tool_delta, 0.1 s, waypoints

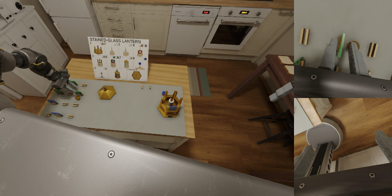R 456 317 177, 0 100 0, 97 0 -26, 110. L -490 662 465, 41 91 -4, -10 0 -100, 22. Base. Head 15 59. Camera 751, 0 86 51, 100 0 0

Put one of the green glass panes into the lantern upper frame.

R500500500 L495500511500500500500 B500500500 E499500
